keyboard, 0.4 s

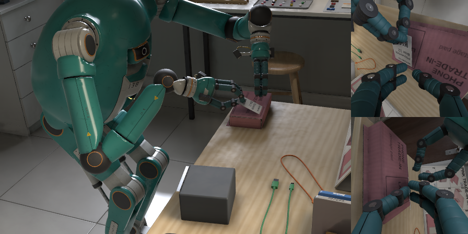R 144 652 1314, 92 37 11, 38 -91 -16, 0, tips 0 -7 145, 12 6 145, -12 6 146. L 212 642 1338, -7 84 -54, 10 55 83, 8, tips 0 13 146, 12 -12 147, -12 -12 147. Base. Camera 725, -4 47 88, 100 8 0

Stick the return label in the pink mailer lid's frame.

R> f1 w1 L> a8 f7 s26 x8 thumb 0 -5 0 index 0 4 0 middle 0 3 0
